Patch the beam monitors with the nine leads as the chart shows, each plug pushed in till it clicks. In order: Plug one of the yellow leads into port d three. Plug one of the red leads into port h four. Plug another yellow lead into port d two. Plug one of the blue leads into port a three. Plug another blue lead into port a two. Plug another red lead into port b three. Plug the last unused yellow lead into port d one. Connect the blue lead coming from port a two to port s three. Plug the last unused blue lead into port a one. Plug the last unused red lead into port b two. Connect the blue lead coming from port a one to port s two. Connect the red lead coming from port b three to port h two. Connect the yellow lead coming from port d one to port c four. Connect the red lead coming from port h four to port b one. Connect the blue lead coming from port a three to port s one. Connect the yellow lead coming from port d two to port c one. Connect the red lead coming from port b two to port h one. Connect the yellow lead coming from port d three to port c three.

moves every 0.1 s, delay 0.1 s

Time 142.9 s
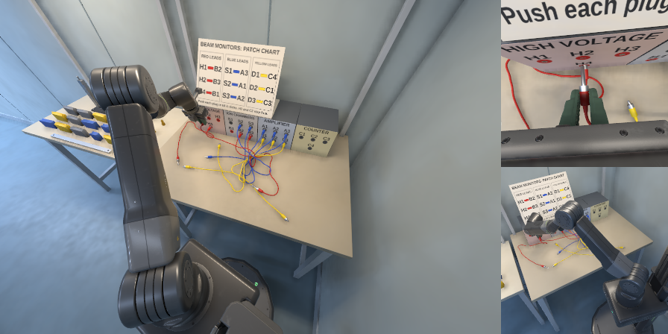C550 R436645448513591539595500468013e432547344 E443550

hold
hold
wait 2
R501498498
hold
hold
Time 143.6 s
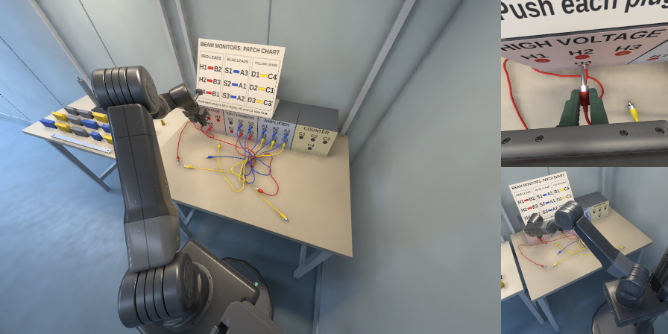C550 R436644448513591539595500468013e432547344 E443550

R501499499
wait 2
R501498500
R501498502
R502498503
R502499503
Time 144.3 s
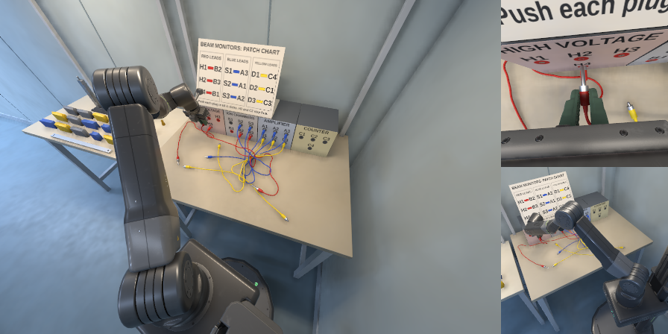C550 R437644449513591539595500468013e432548345 E443550

R502499504
R502499504
R502499504
R502499504
R502499505
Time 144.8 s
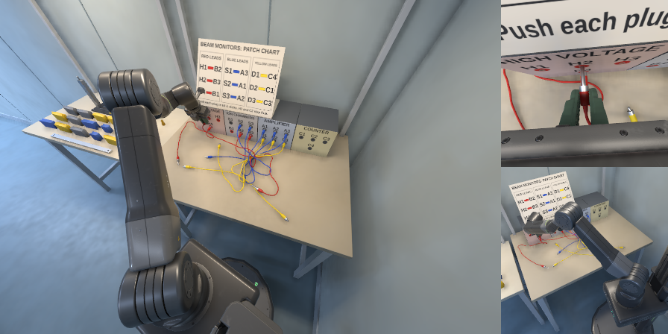C550 R438644452513591539595500468013e432550347 E443550

R502499504
R502499504
R503499505
R503499506
R503499505
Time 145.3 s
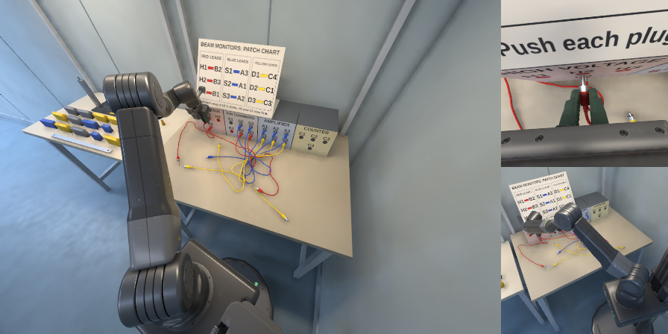C550 R439644455513591539595500468013e433552349 E443550

R503499505
R503499506
R503499508
R504499509
R504499508501500500500
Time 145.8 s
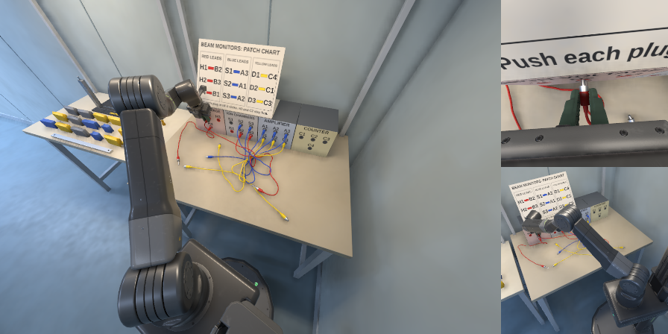C550 R440644458513592538595500468013e433555351 E443550

R504499507
R503499505
hold
hold
R502499502
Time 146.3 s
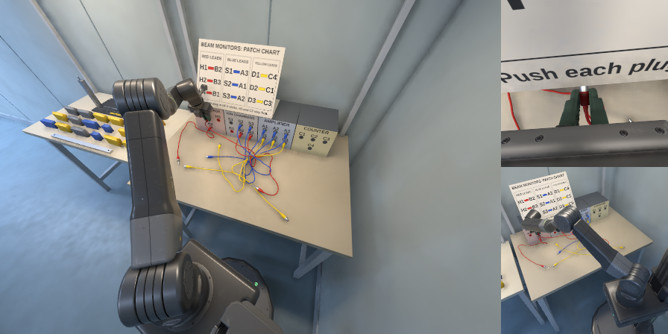C550 R440644459513592537595500468013e434556352 E443550

R501499499501500500517
hold
R501499499
hold
hold
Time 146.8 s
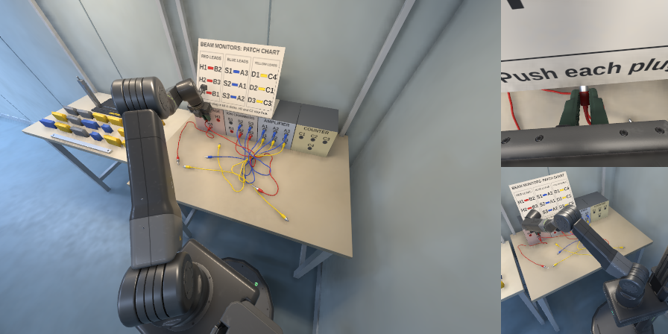C550 R440644458513592538595500468030e434555350 E443550

hold
R500497497
R499491494
R498484489
R499476478
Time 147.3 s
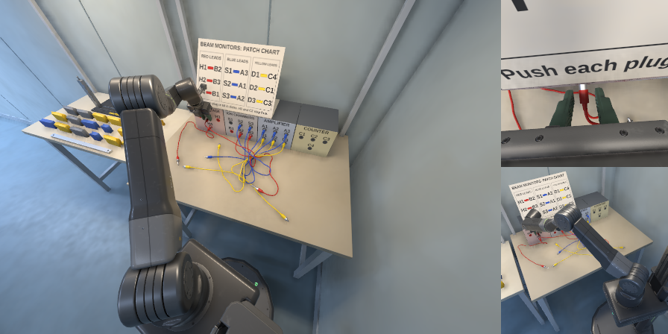C550 R440641456513592538595500468030e433552348 E443550

R504472468
R514480459500498500500
R524493454500495500500
R528507453500491500500
R526518455500487500500
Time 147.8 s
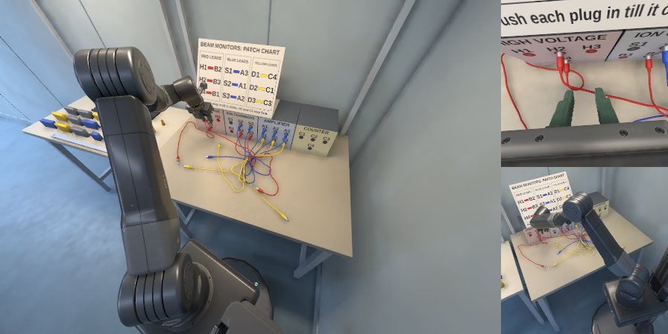C550 R448635435510591540597500476030e439533333 E443550

R521530463500485500500
R517537473500486500500
R511538485500489500500
R506533494501492500500
R503523499500495500500
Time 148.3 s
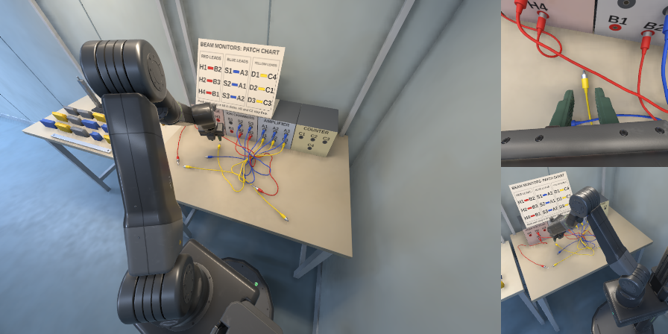C550 R456653423500591542600500499030e445534334 E443550

R501513501
R500505501
hold
hold
hold
R499505502500501500496
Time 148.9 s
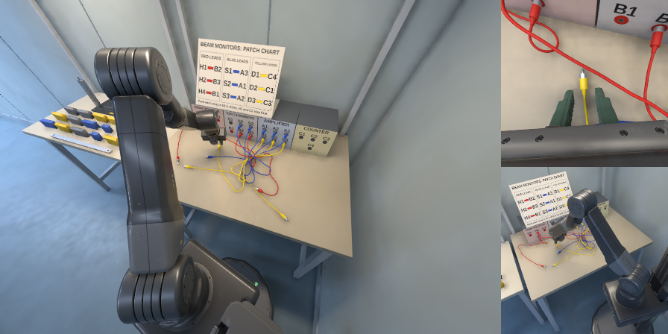C550 R456657424500591541600500500030e445536337 E443550

R499510504
R499514506500501500500
R499515507500502500500
R500514506
R500511504
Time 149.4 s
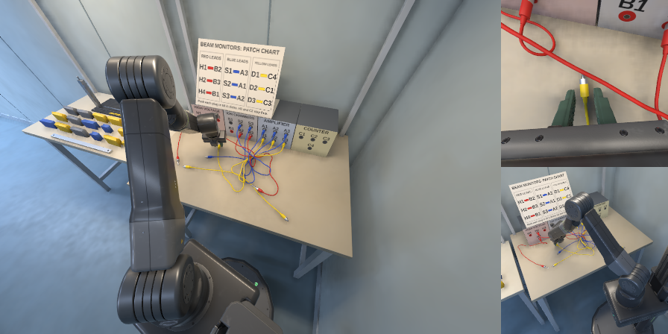C550 R456665427501591541600500498026e444542342 E443550

R500508503500500500500
R500505501500500500474
R500502500
hold
hold
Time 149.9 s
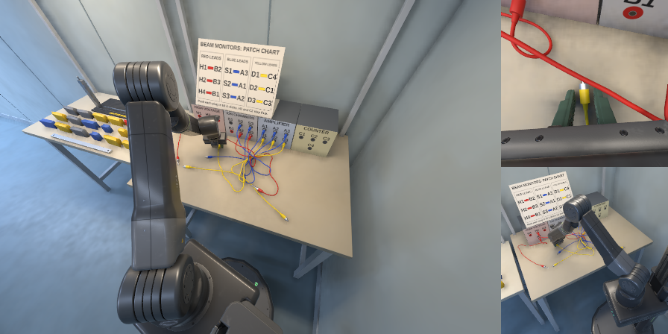C550 R456668428501591541600500498018e444544344 E443550

hold
hold
R500498498
R500491495
R501481492
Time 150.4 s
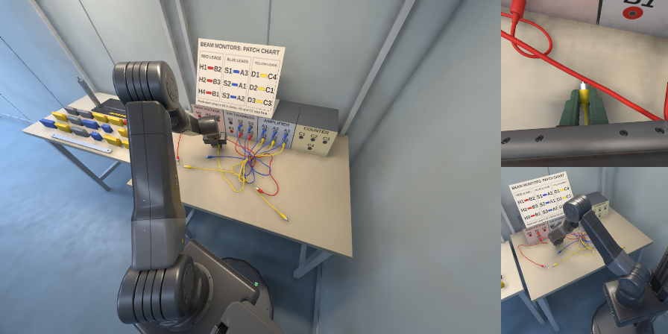C550 R456666428501591541600500498013e444543343 E443550

R506467489
R512455487
R522451486
R533453488499501500500
R544462489499503500500
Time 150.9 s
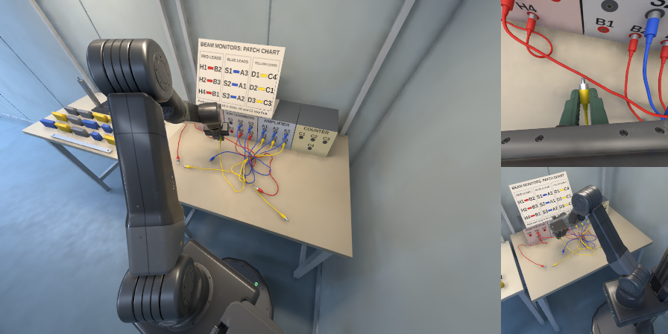C550 R466644422501591541600500497013e450529330 E443550

R551470489500504500500
R556478489500504499500
R558484489500505499500
R559489488500505500500
R559492488500505500500
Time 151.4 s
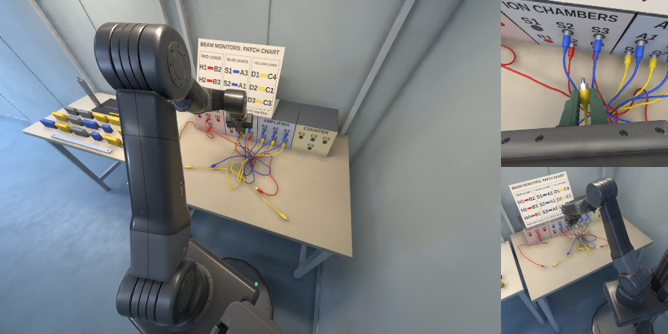C550 R496633416504591540599500489013e463525323 E443550

R559494488500505499500
R559496488500504499500
R560498488500504500500
R560499488500505500500
R559501488500505499500
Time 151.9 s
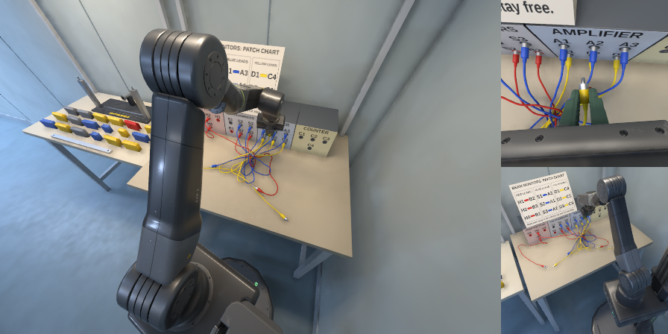C550 R529631410507591540598500481013e478528323 E443550

R559502488501505499500
R559504489501505500500
R558507489500505500500
R556513490500505499500
R551520492500504499500
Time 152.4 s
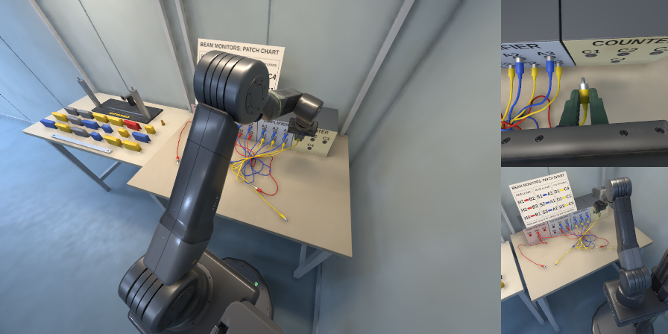C550 R561635404511591539596500472013e495537324 E443550

R538532499500503499500
R524541506500502499500
R512540508
R505533507501501499500
R501523504
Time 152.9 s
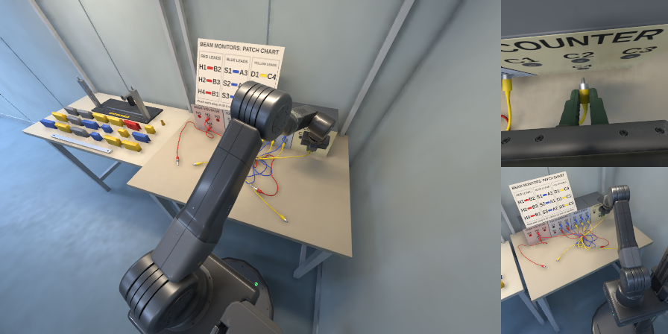C550 R574655406513591539595500468013e506552332 E443550

R500515502500500500500
R500506501
R499502500
hold
hold
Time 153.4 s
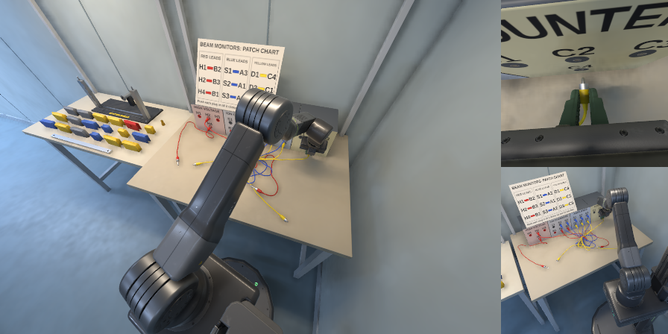C550 R574659407513591539595500468013e507555333 E443550

hold
hold
hold
R498499500
hold
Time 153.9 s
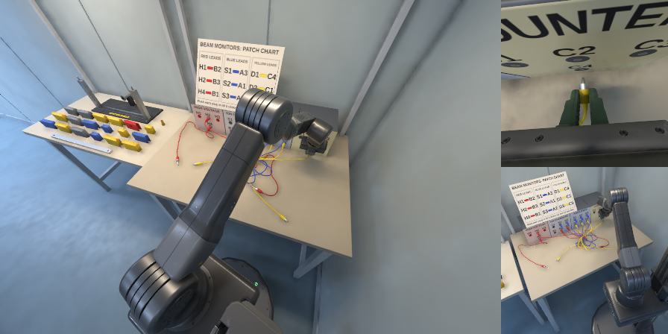C550 R574659407513591539595500468013e507555333 E443550

hold
hold
R500499501
R501499503501500499500
R501499504
R501499505
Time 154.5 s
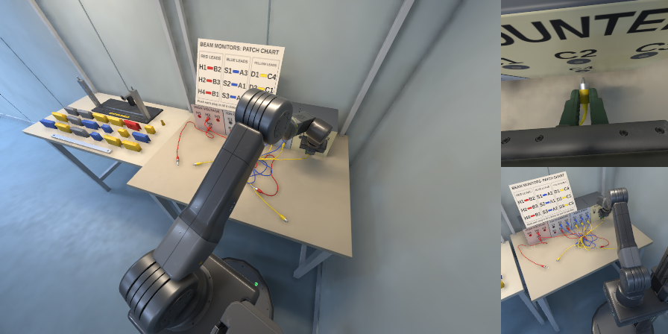C550 R574659408513591539595500468013e507556334 E443550

R501499505
R501499505
R501499505
R501499506
R502499507
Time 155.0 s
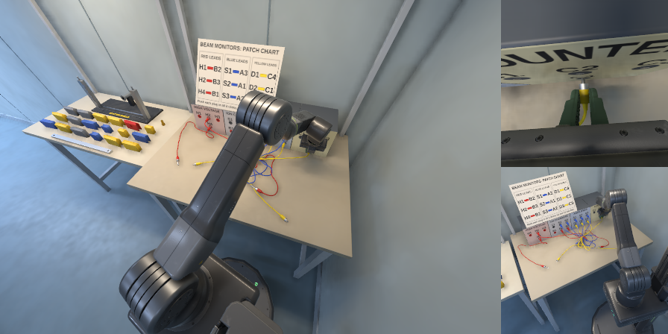C550 R575659411513591539595500468013e507558335 E443550

R502499508
R503499509
hold
hold
hold
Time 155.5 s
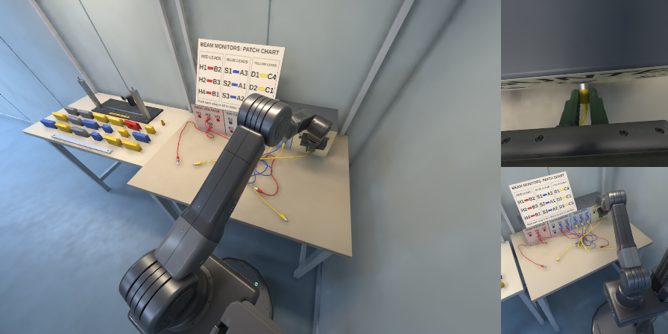C550 R576659413513592538595500468013e508560337 E443550

hold
R500499502
R499499500501500499517
hold
hold
